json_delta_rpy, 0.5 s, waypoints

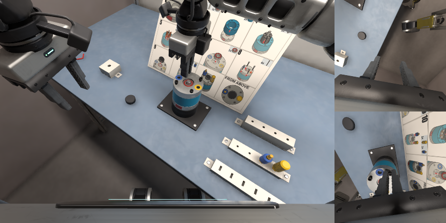R 441 -55 144, 0 -2 -100, 82 -57 1, 9. L 313 199 195, 0 0 -100, -93 36 0, 50. Base. Head 0 57. Camera 110 0 441, 54 0 -84, 0 -100 0

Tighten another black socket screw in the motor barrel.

{"right": {"rotation": {"roll": 0.0, "pitch": 0.0, "yaw": 0.1}, "grip": 0.22}, "left": {"position": {"x": 0.2, "y": -0.3, "z": 0.1}}, "base": {"forward": 0.1, "left": 0.0, "turn_left": 0.0}, "head": {"pan": 0.0, "tilt": -0.1}}
